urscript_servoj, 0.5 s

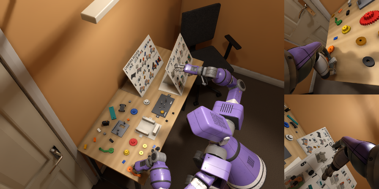R joints 17 76 58 132 63 -68 9, 479 -401 240, 57 -30 -77, 82 29 49, 96, tips 15 -12 123, 21 106 124, 4 106 125, -13 107 122. L joints 121 72 -86 133 50 -95 80, 466 304 15, -8 15 -99, -91 -42 0, 4, tips 18 -33 106, 18 -60 108, 6 -45 63, -10 -43 56. Torso joints 272. Base. Camera 236 692 1495, 27 -51 -82, -90 -44 -2
servoj([0.2922, 1.3182, 1.0082, 2.2973, 1.1065, -1.1883, 0.1602]) # right
rq_move(0) # right
set_thumb([0.015, -0.012, 0.123]) # right
set_index([0.021, 0.106, 0.124]) # right
set_middle([0.004, 0.106, 0.125]) # right
set_ring([-0.013, 0.107, 0.122]) # right
servoj([2.1035, 1.2640, -1.5048, 2.3300, 0.8780, -1.6654, 1.4050]) # left
rq_move(243) # left
set_thumb([0.018, -0.033, 0.106]) # left
set_index([0.018, -0.060, 0.108]) # left
set_middle([0.006, -0.045, 0.063]) # left
set_ring([-0.010, -0.043, 0.056]) # left
set_torso([0.272])
set_base([0.000, 0.000, 0.0000])

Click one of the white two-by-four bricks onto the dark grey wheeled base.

servoj([2.1208, 1.2738, -1.4786, 2.3477, 0.8698, -1.6417, 1.3775]) # left
rq_move(255) # left
set_thumb([0.018, -0.035, 0.105]) # left
set_index([0.019, -0.055, 0.106]) # left
set_base([0.000, 0.000, -0.0001])
